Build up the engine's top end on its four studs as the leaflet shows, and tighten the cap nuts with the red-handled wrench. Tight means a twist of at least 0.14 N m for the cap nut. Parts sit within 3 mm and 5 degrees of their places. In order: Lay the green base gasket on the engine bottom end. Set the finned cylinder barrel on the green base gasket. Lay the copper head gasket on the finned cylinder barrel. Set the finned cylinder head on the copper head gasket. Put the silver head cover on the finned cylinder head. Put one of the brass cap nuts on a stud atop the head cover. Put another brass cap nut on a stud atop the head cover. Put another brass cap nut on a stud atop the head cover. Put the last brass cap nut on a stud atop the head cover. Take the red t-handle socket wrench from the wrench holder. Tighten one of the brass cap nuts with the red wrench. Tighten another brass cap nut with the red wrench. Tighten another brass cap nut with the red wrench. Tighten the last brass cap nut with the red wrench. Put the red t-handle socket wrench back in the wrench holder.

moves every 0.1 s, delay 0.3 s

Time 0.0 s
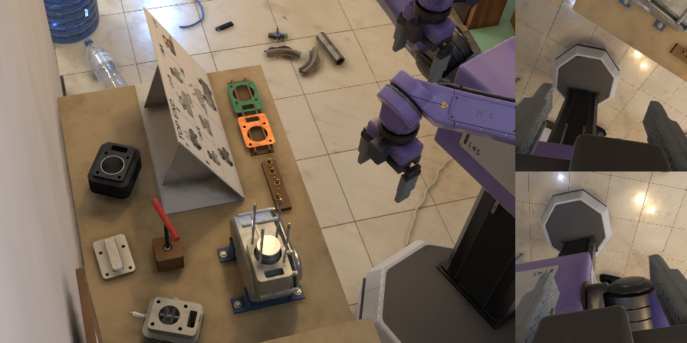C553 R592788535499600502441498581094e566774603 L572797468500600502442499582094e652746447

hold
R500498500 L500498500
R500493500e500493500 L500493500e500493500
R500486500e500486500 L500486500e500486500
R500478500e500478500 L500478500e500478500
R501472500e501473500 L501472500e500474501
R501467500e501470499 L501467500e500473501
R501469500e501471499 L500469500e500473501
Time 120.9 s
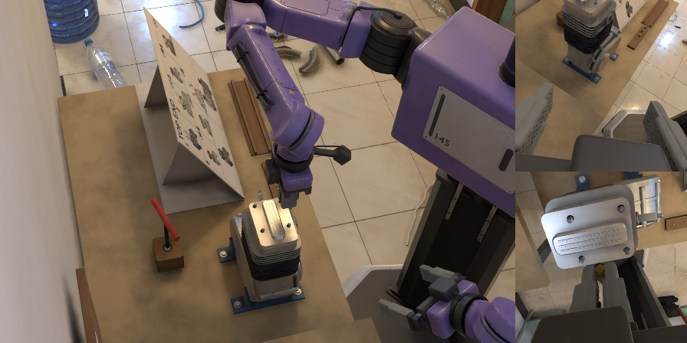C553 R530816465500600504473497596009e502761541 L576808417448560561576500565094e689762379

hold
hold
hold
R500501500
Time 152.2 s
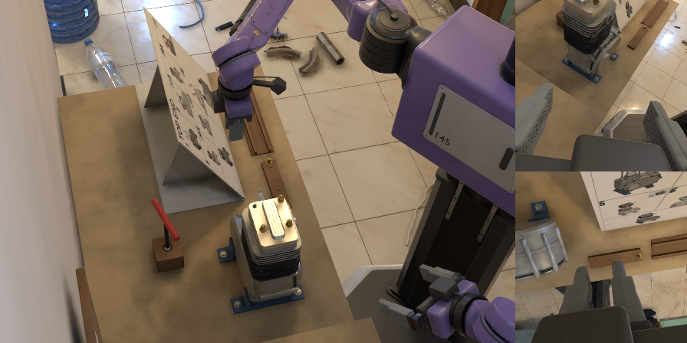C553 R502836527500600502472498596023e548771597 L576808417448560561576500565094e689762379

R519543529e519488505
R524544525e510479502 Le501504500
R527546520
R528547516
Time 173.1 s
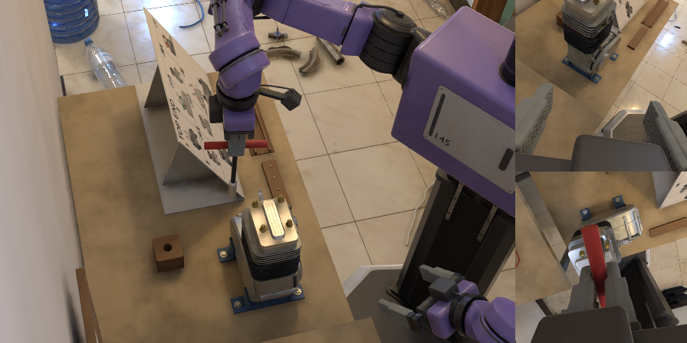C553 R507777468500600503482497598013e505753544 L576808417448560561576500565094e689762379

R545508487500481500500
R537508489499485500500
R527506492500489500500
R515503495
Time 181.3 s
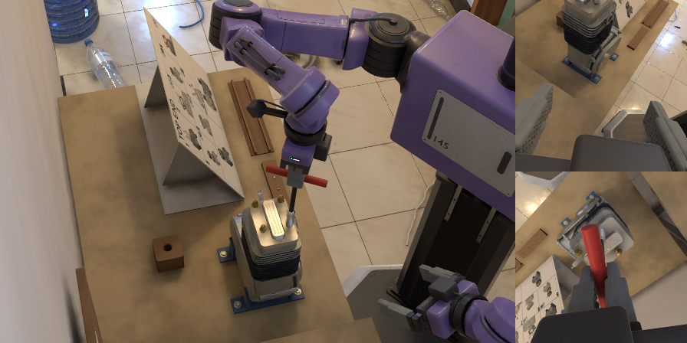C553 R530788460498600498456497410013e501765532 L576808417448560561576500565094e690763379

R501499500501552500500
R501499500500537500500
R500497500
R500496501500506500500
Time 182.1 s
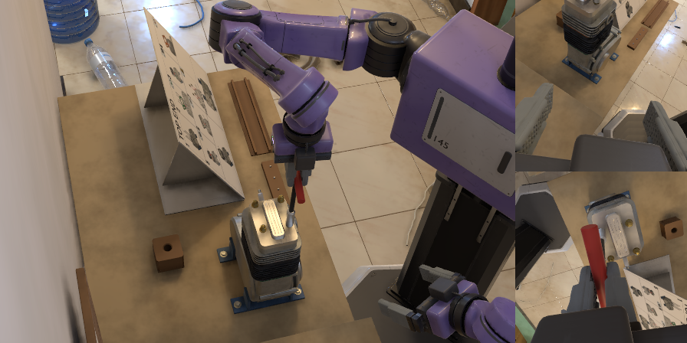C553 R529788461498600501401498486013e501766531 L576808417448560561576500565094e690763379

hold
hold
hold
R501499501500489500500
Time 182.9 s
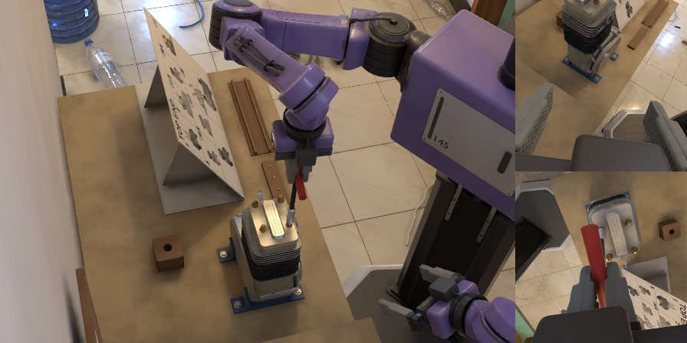C553 R529786461498600501402498479013e501765531 L576808417448560561576500565094e690763379

R500499501499437500500
R500499501499436500500
R500499501500435500500
R500499501500435500500
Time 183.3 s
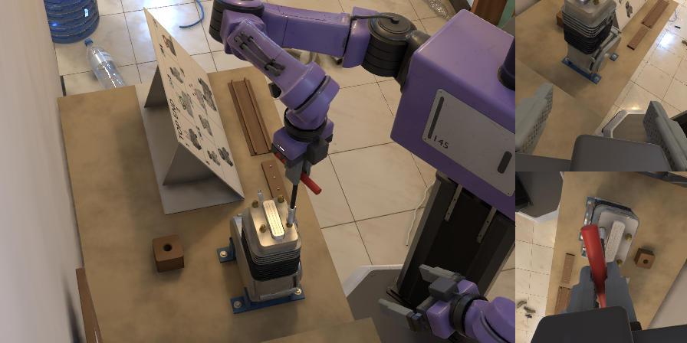C553 R530786460498600499438498421013e502761533 L576808417448560561576500565094e690763379

R500500501500435500500e501494503
R500500501500435500500
R500500501500435500500
R499499500500436500500
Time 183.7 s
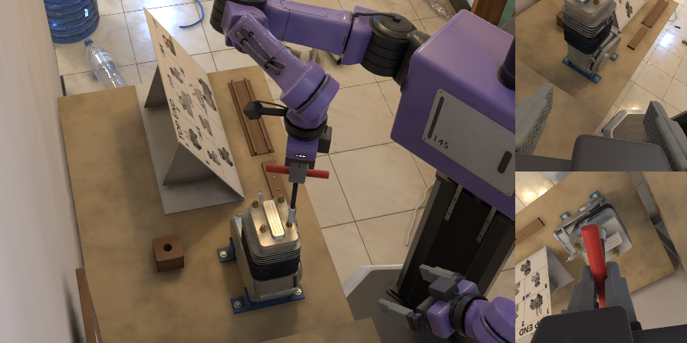C553 R530786460499600498509498400013e502758535 L576808417448560561576500565094e690763379

R500499500500436500500
R500499499500435499500
R499499499500435500500
R499499499500435499500e502496501
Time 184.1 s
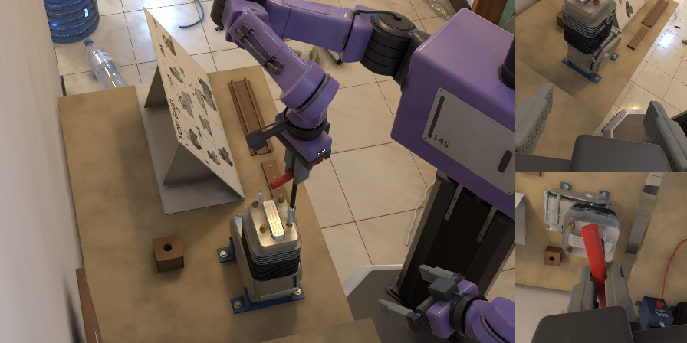C553 R531786460501600498575498434013e503755536 L576808417448560561576500565094e689763379

R499499499500435500500
R500499499500435500500
R500499499499435500500
R500499499500435500500
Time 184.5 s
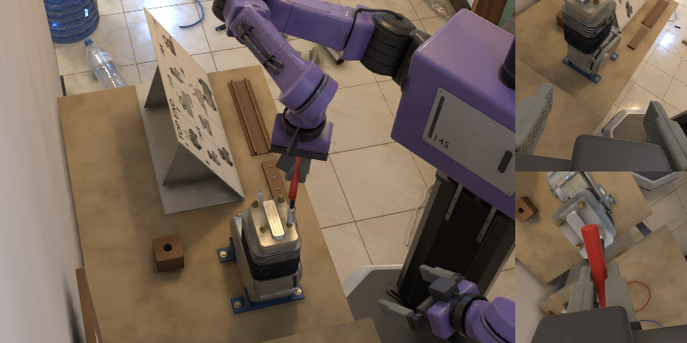C553 R531786460503600500600497504013e504754537 L576808417448560561576500565094e690764379

R500499500500435500500
R500499499500435500500
R500500499500435500500e501497500
R501500499500435500500
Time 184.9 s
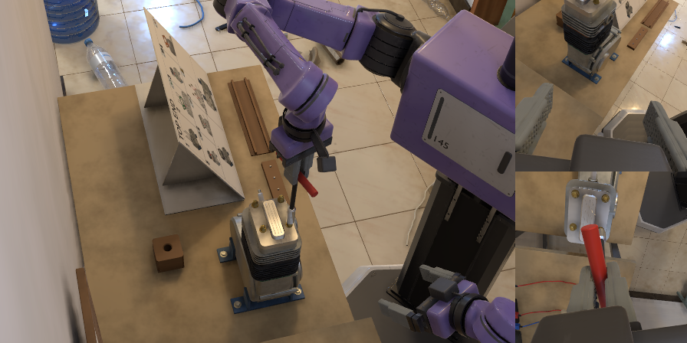C553 R531786460502600501570498572013e504751538 L576808417448560561576500565094e690764379

R501500499500435500500
R502500500500435500500
R501500500500437500500
R501499501501445500500
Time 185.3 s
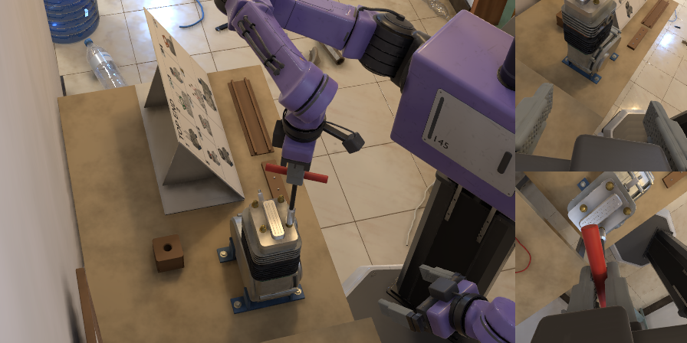C553 R531786461501600502501498600013e505750538 L576808417448560561576500565094e690764379

R501499501501457500500
R500500500500473500500
hold
R500502500
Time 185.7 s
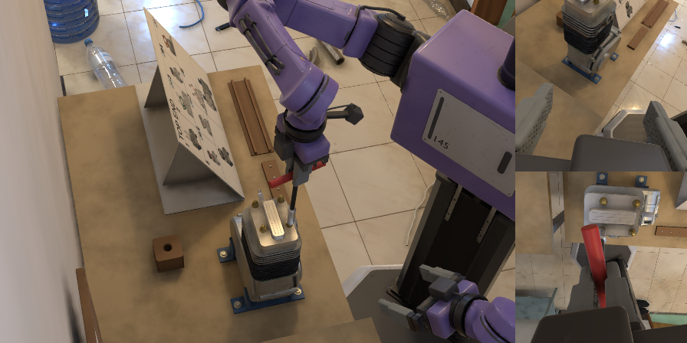C553 R530786461499600503440497580013e506748538 L576808417448560561576500565094e690764379

R501502501500499500500
R501503500
R500503500
hold
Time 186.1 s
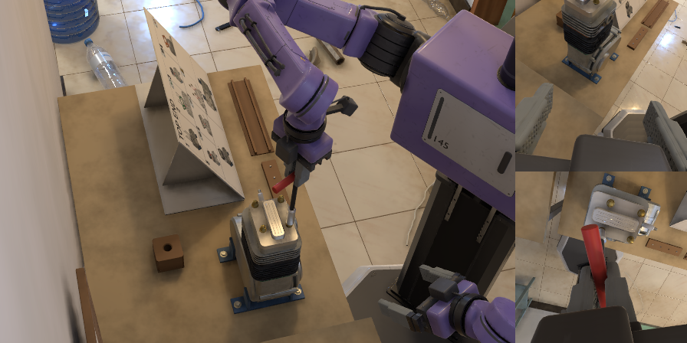C553 R530787461499600502431498572013e506748538 L576808417448560561576500565094e690764379

R500501500
hold
hold
R501500500500511500500
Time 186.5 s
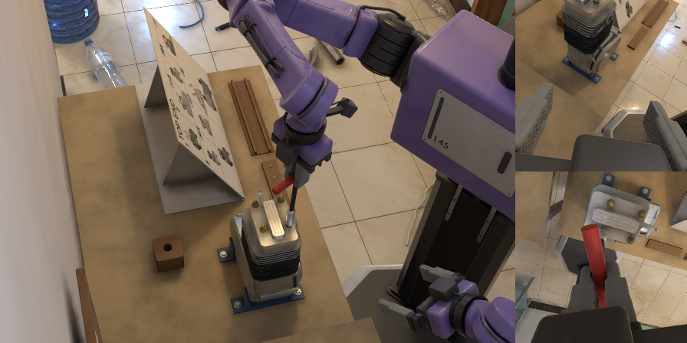C553 R530788461499600502431498572013e505748538 L576808417448560561576500565094e690764379

R500500500500524500500e498505499
R500501501500541500500
R500501501500553500500
R500501502500561500500
R500501502500564499500
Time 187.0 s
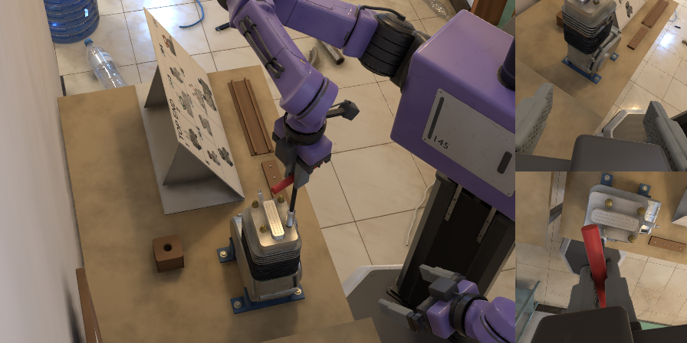C553 R530788461499600502439497579013e505748538 L576808417448560561576500565094e690764379

R500500501500565499500
R500500501500565500500e497507498
R500500501500566500500
R500501501500566500500
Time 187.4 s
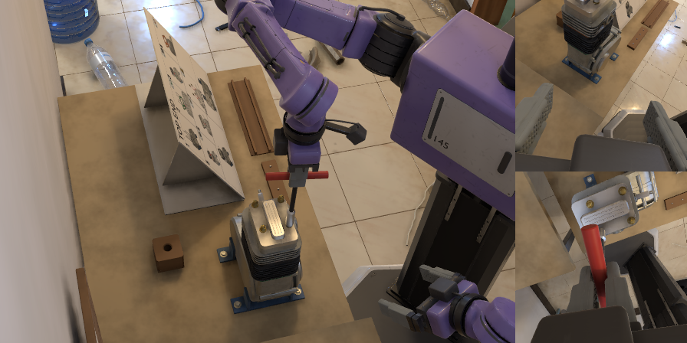C553 R531788461501600502509498600013e505751538 L576808417448560561576500565094e690764379

R500500501500566500500
R500500501501565500500
R500499500501565500500
R500499500501565500500e498507496
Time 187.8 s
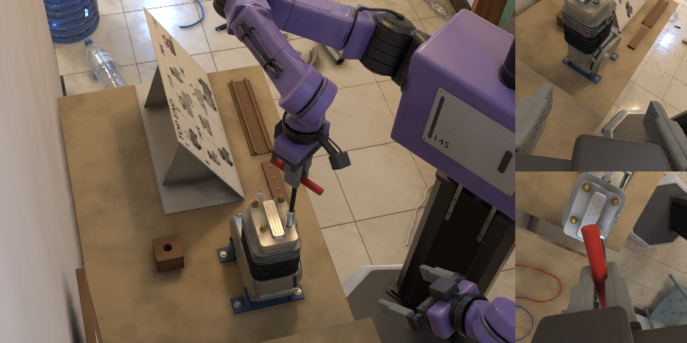C553 R531788461502600501576498565013e504753538 L576808417448560561576500565094e690763379

R501499501501566500500
R501499501500566500500
R501499501500565500500
R501499501501565500500
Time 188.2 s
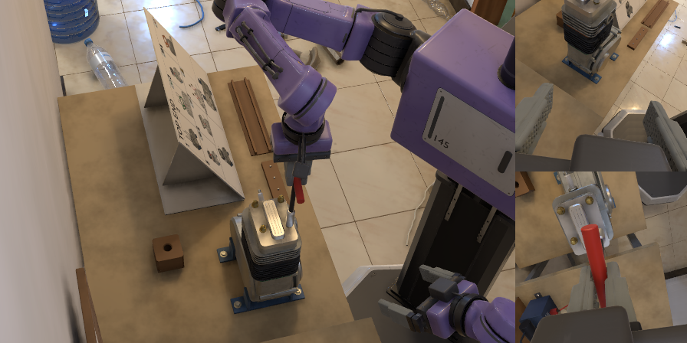C553 R531788460502600499600497495013e503755537 L576808417448560561576500565094e690764379

R501499501501565500500
R501499501501566500500e498508496
R501499501501565500500
R501499500501565500500
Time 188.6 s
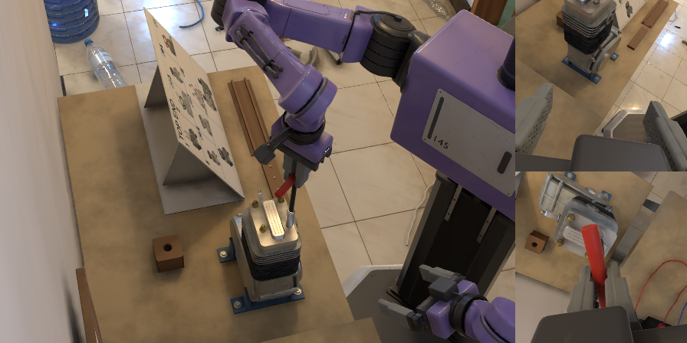C553 R531788459501600497569497427013e503757536 L576808417448560561576500565094e690764379

R501499500500565500500
R501499500500566500500
R501500500500566500500
R500500500500565500500e498511495
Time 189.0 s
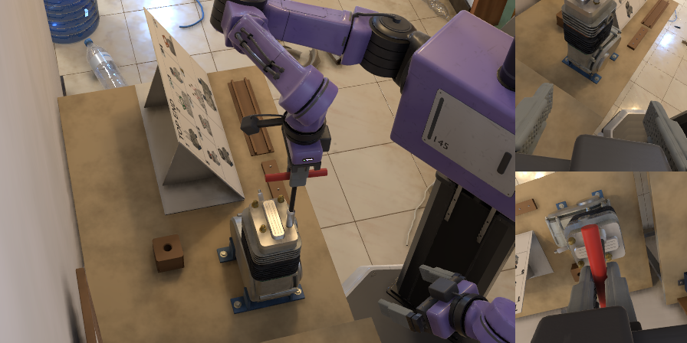C553 R530788459499600498499498400013e502759535 L576808417448560561576500565094e690764379

R500500500500565500500
R500500500500564500500
R500500500500556500500
R500499500500543500500
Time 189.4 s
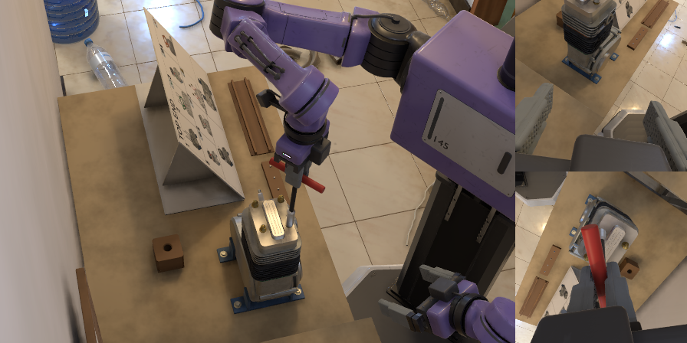C553 R530788460498600499430498428013e502763534 L576808417448560561576500565094e690764379

R501498500
R501496500500508500500
R501493501
R500492501500498500500
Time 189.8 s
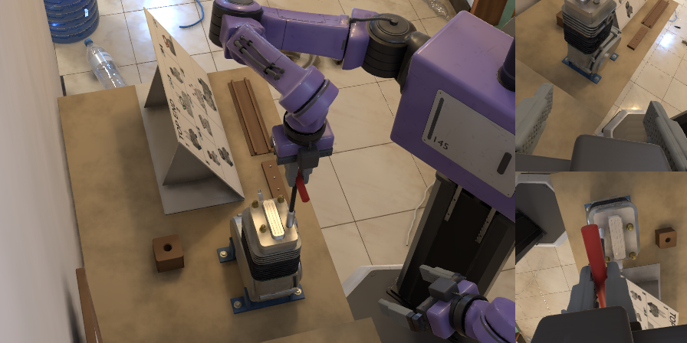C553 R529788461498600500402498482013e501765532 L576808417448560561576500565094e690764379

R500494501
R500497500
hold
hold
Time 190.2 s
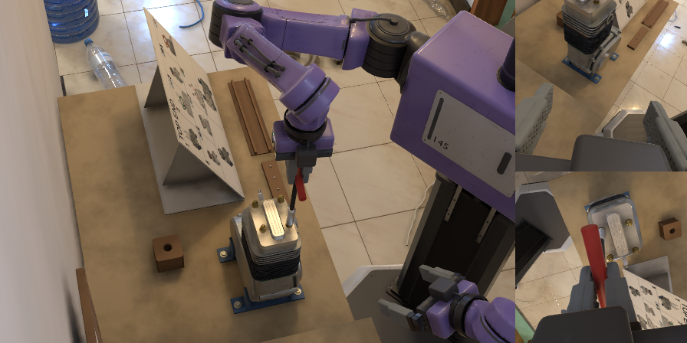C553 R530786461497600500401498484013e501764532 L576808417448560561576500565094e690764379

R500499500500489500500
R501499500500476500500
R501499501500459500500
R501499501500447500500
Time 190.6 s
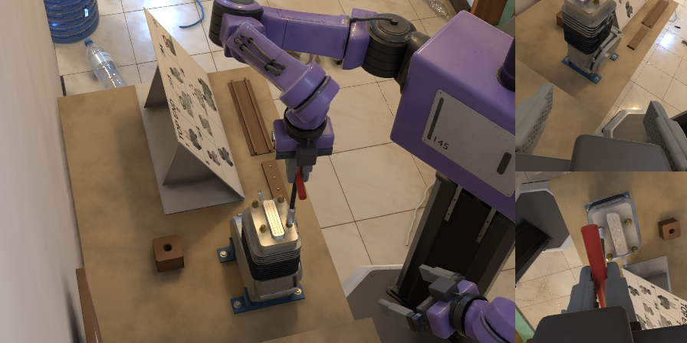C553 R530786461497600500402498482013e501764532 L576808417448560561576500565094e690764379

R501499501500440500500
R501500501500437500500
R501500501500436500500
R500500501500436500500e501494504
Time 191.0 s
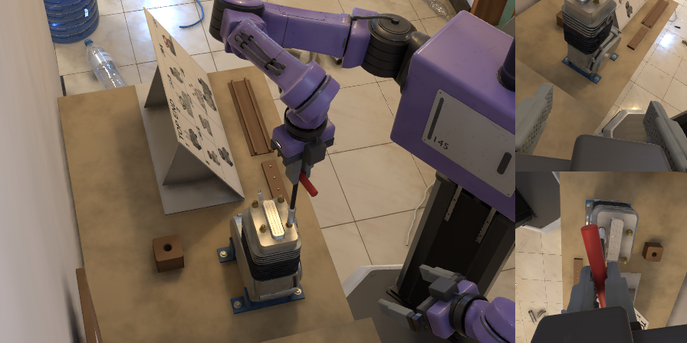C553 R530786460498600499426498433013e502761533 L576808417448560561576500565094e690764379

R500500501500436500500
R499500500500435500500
R499500500500435500500
R499499500500435500500
